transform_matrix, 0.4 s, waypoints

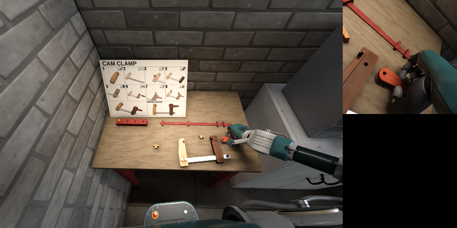R 400 -325 20, -1 0 -100, 100 0 -1, 6, tips 18 31 107, 19 61 108, 6 44 67, -10 41 59, -21 38 54. Base. Head -5 55. Camera 123 -12 676, 57 -4 -82, -8 -100 0
matrix: -0.001 1.000 -0.012 0.400 1.000 0.001 -0.002 -0.325 -0.002 -0.012 -1.000 0.020; gripper: 0.006; thumb: 0.018 0.031 0.107; index: 0.019 0.061 0.108; middle: 0.006 0.044 0.067; ring: -0.010 0.041 0.059; little: -0.021 0.038 0.054
base: 0.000 0.000 0.000
head: -0.083 0.963

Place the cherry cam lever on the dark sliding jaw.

matrix: -0.001 1.000 -0.014 0.399 1.000 0.001 -0.002 -0.326 -0.002 -0.014 -1.000 0.009; gripper: 0.000; thumb: 0.018 0.038 0.103; index: 0.020 0.052 0.104; middle: 0.006 0.044 0.066; ring: -0.010 0.040 0.058; little: -0.020 0.038 0.054
